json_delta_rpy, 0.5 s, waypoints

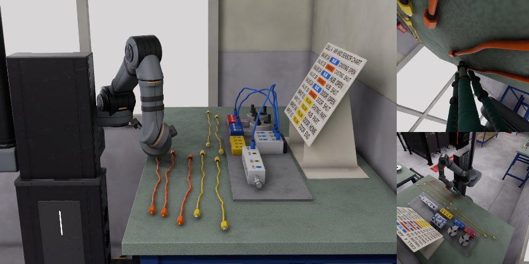R 99 -285 883, 88 4 -47, -46 -2 -89, 27. Base. Camera -1540 -414 1444, 96 -1 -29, -1 -100 -1

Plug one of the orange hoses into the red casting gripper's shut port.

{"arm": {"position": {"x": -0.2, "y": 1.3, "z": -4.0}, "rotation": {"roll": -0.1, "pitch": 0.7, "yaw": -0.5}, "grip": 0.00}, "base": {"forward": 0.2, "left": 0.0, "turn_left": 0.0}}
